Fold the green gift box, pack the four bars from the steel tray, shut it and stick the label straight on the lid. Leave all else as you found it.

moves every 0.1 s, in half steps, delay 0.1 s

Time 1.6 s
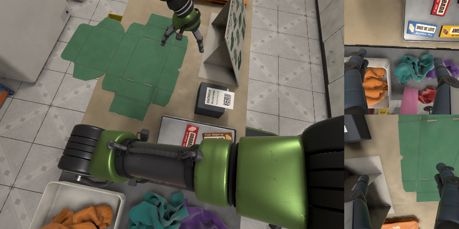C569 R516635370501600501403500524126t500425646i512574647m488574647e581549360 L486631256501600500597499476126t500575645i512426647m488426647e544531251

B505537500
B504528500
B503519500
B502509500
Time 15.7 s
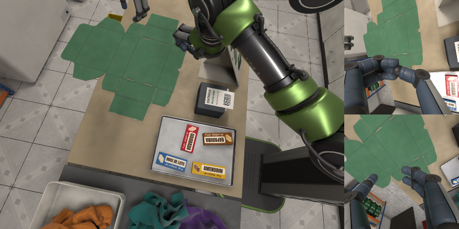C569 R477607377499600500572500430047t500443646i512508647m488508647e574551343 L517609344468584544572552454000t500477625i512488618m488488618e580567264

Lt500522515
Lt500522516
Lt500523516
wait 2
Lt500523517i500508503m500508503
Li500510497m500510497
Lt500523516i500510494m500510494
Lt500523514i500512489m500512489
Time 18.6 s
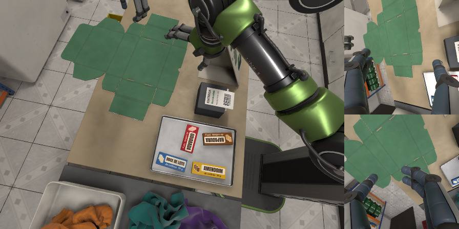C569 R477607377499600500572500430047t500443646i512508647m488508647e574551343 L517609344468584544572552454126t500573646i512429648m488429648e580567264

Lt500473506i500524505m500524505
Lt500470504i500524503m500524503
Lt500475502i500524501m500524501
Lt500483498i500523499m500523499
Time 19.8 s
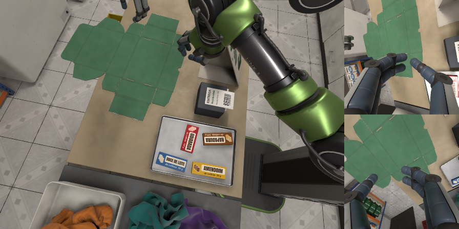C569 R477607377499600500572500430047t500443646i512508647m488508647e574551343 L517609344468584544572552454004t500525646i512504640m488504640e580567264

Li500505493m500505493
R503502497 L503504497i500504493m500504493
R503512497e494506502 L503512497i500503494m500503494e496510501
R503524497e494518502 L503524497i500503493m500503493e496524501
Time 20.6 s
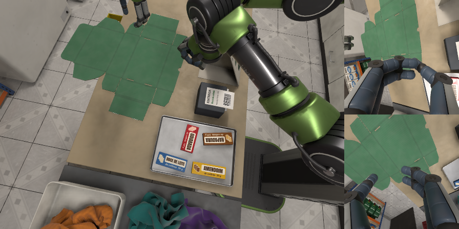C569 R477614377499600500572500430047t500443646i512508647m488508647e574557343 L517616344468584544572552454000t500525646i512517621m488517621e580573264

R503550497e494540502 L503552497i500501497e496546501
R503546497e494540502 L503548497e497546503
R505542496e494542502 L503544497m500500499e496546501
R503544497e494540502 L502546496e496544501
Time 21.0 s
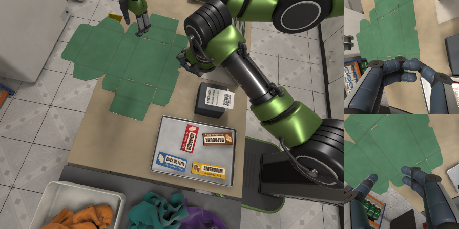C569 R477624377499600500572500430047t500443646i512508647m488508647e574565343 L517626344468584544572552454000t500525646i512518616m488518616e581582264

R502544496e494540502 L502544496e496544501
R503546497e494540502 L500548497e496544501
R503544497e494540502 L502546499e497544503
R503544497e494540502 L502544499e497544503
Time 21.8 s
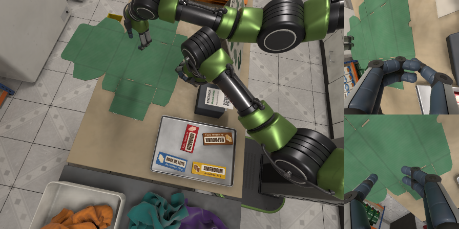C569 R477641377499600500572500430047t500443646i512508647m488508647e574583343 L517643344468584544572552454000t500525646i512519616m488518615e581599264

R503546497e494540502 L500546497e496544501
R503544497e494540502 L500544497e496544501
R503544497e494540502 L503544497e497544503
R503542497e494540502 L503544497e497544503
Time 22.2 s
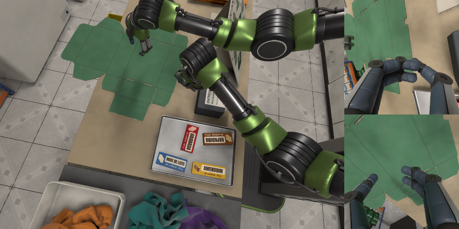C569 R477650377499600500572500430047t500443646i512508647m488508647e574591343 L517652344468584544572552454000t500525646i512519616m488518615e581607264

R503544497e494540502 L503546497e497544503
R503544497e494540502 L502546499e497544503
R503538497e496540501 L502540499e495544504
R503528497e496538501 L502530499e495540504
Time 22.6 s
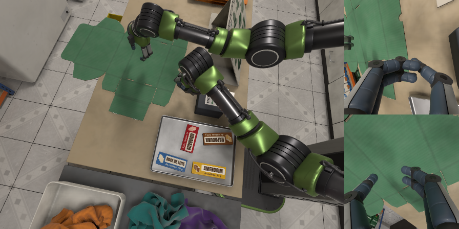C569 R477658377499600500572500430047t500443646i512508647m488508647e574600343 L517660344468584544572552454000t500525646i512519616m488518615e581616264

R503516497e496524501 L500516497e494528502
hold
hold
hold
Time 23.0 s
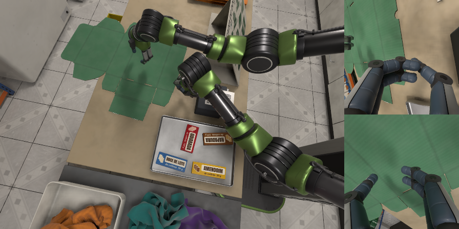C569 R477663377499600500572500430047t500443646i512508647m488508647e574606343 L517664344468584544572552454000t500525646i512519616m488518615e580622264

L503500497
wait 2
Ri500490494m500490494
hold
Ri500491494m500491494
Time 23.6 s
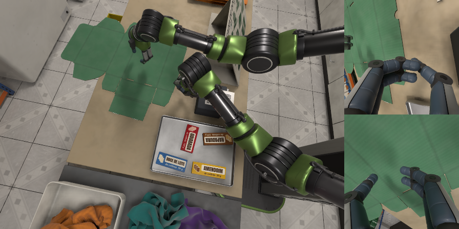C569 R477663377499600500572500430042t500443646i512503644m488503644e574606343 L517664344468584544572552454000t500525646i512519616m488518615e580622264

Ri500494494m500494494
Ri500495494m500495494
Ri500496495m500496495
hold
hold
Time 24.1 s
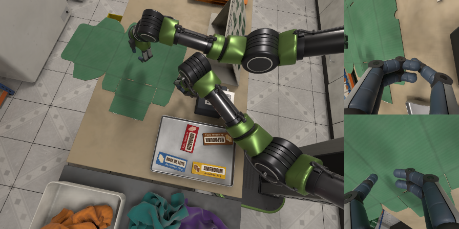C569 R477663377499600500572500430033t500443646i512493635m488493635e574606343 L517664344468584544572552454000t500525646i512519616m488518615e580622264

hold
R502512496 L494506502498502501500
R502526496503498503500 L487512506497502500500
R503536495 L484518509496502498500
R503540495504498505500 L482520510496500498500
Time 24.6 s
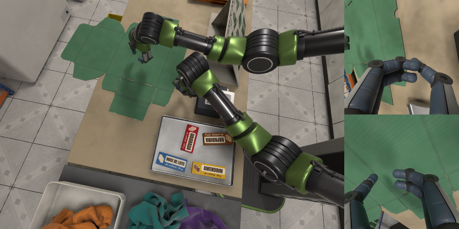C569 R477666376499600501572501431033t500443646i512493635m488493635e574606343 L516666345468584544572552453000t500525646i512519616m488518615e580621265

R503538495504500505500 L482520513494500500500
R506538495504500505500 L482520513
R505526496 L487514509
R505516496 L494512502
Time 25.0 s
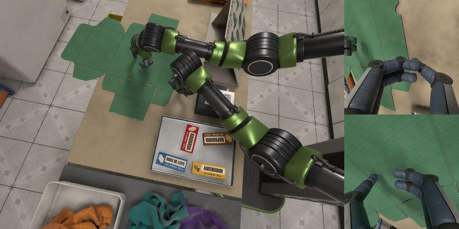C569 R477673376496600503572504431033t500443646i512493635m488493635e576608342 L512670348469586541572550451000t500525646i512519616m488518615e576615269

R502510496 L499506498
R503510495 L502508496
R503508495 L500506497
R505510496 L502508499
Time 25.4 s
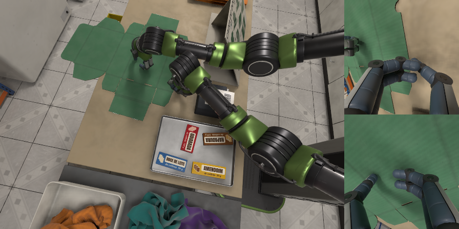C569 R477675376496600503572505431033t500443645i512493635m488493635e576609342 L512672348469586541572550451000t500525646i512519616m488518615e575614270

hold
Lt500501500
Rt500501501 Lt500503500
Lt500504501
Rt500501502 Lt500506501
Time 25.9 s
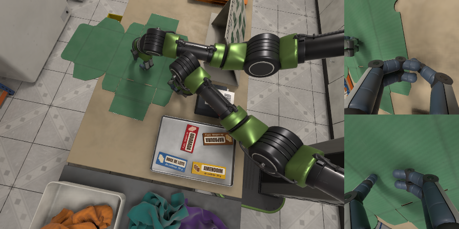C569 R477675376494600504572507431033t500443646i512493635m488493635e576609342 L512672348469586541572550451000t500525645i512519616m488518615e575614270

Lt500506502
Rt500501501 L497502500t500507502
Rt500501500 L494502500t500507502
Rt500500499 L493502501t500507502
Rt500500498 L491502502t500506502
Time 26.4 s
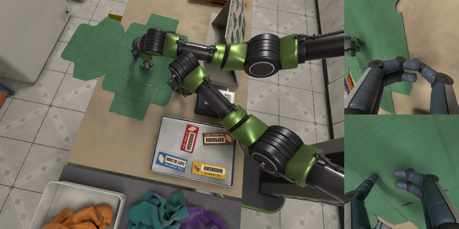C569 R477675376494600504572507431033t500443646i512493635m488493635e576609341 L511672348469586541572550451000t500527646i512519616m488518615e574613270

Rt500501497 L491504502t500503502
L493508501498500501500t500500501
Rt500502500 L494508500t500497499
R503504497t500503503 L496506501t500496498
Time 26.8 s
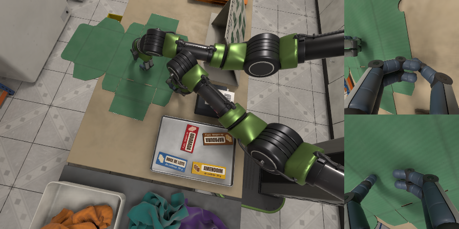C569 R477676376495600504572507431034t500442643i512493635m488493635e576609342 L510672349469586541572549451000t500527647i512519616m488518615e573611271

Rt500503505 L494504500t500497498
Rt500504506
Rt500503505 L495500497t500501499
Rt500502502 Lt500502500
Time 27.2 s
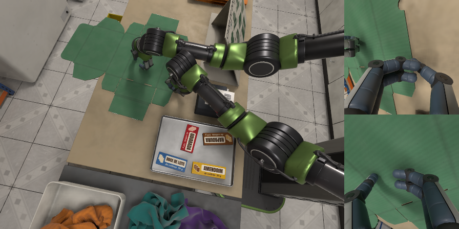C569 R477675376494600504572507431032t500444648i512493635m488493635e576609341 L509672349469586540572549451000t500524645i512519616m488518615e573610272

Rt500501499 L495496497502500499500t500503501
Rt500500497 L496492498504500499500t500503502
L496488498504500499500t500503503
L499486498504500499500t500501503
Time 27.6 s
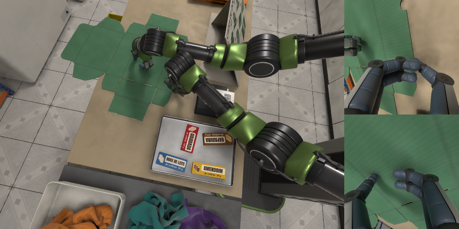C569 R477675376494600505572508431033t500444647i512493635m488493635e576609341 L508672349469585542572550452000t500528646i512519616m488518615e572610272

Rt500501499 L500482497506500498500t500498501
Rt500501499 L500482497507500496500t500495498
Rt500501499 L497480497507500496500
L497480497507500496500t500498498
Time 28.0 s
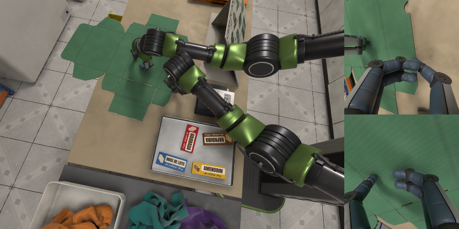C569 R477676376494600504572507431033t500443645i512493635m488493635e576609341 L508669349470584545573550454000t500525646i512519616m488518615e572611270

L496480498507500496500t500501499
L495480497507500496500
L495486497506500498500t500501500
hold
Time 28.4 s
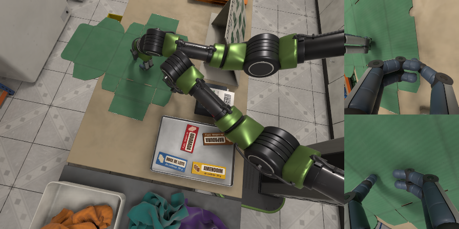C569 R477676376494600504572507431033t500443644i512493635m488493635e576609341 L507665349472583548574551456000t500525645i512519616m488518615e571611269

hold
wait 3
L500500500
hold
hold
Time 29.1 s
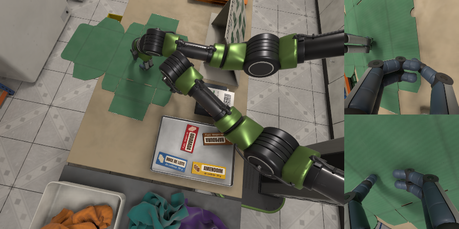C569 R477676376494600504572507431034t500443644i512493635m488493635e576609342 L506665349472583549574551456000t500526645i512519616m488518615e571611269

hold
L509508498
L516520494500500497500
L523528493499502496500
L520528493499502496500
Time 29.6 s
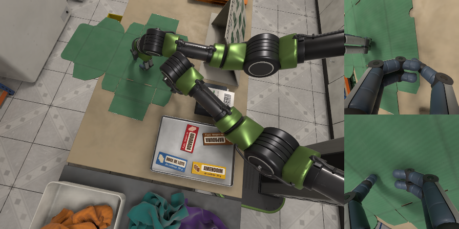C569 R477676376494600504572507431033t500443644i512493635m488493635e576609342 L508667349473583549574550456000t500526645i512519616m488518615e571612268

L515522495
L507514496500500497500
L503510497
L500510497
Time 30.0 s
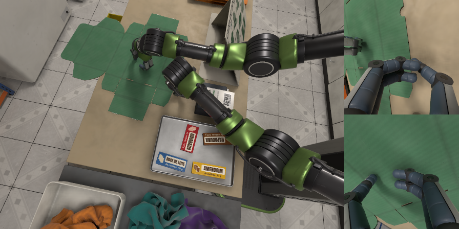C569 R477676376494600504572507431034t500443644i512493635m488493635e576609342 L510671348475584549575549455000t500526645i512519616m488518615e572614268

L499510498
L499510498
Lt500501501
L499508498t500503502
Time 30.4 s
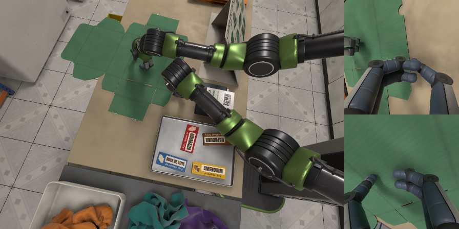C569 R477676376495600504572507431034t500442644i512493635m488493635e576609342 L510672348476584549575548455000t500524645i512519616m488518615e572613268

L494506500t500506502
L492506499t500509503
L490508501t500511503
L492510499t500511503
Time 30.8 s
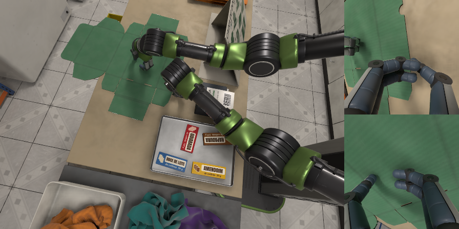C569 R477676375495600504572507431034t500442644i512493635m488493635e576609342 L510672348476584549576548455000t500524645i512519616m488518615e571612268

L492512499t500510502
L492514499t500508501
L490514501t500506501
L489514499t500503500
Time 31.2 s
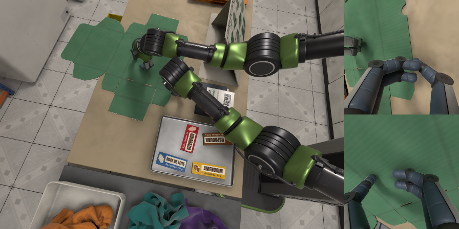C569 R477676375495600504572506431035t500441644i512493635m488493635e576608342 L509672349476584549576547455000t500529646i512519616m488518615e570610269

L489514499t500499500
L492514499t500497500
Lt500496500
L494510500t500496501
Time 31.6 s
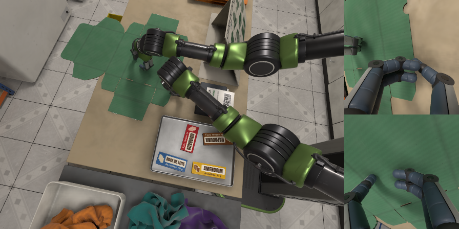C569 R477676375495600504572507431035t500441644i512493635m488493635e576609342 L507672349477584549576547455000t500527645i512519616m488518615e569608270

hold
Lt500500502
Lt500504502
Lt500506502
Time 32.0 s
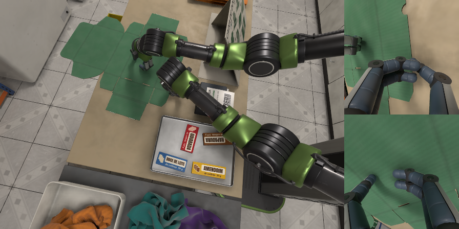C569 R477676375495600504572507431035t500441644i512493635m488493635e576609342 L507673349476584549576547455000t500523646i512519616m488518615e568608270

R504506499 Lt500509502
R504508499 Lt500511501
L500508500t500512501
L500506500t500512500
L500504500
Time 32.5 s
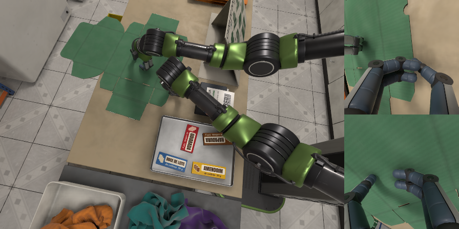C569 R477676375494600504572507431035t500441644i512493635m488493635e576609342 L506672349476584549576548456000t500526645i512519616m488518615e568608270

L500502500t500510501
L502500499t500508502
L502498499t500504503
L502496499t500501503
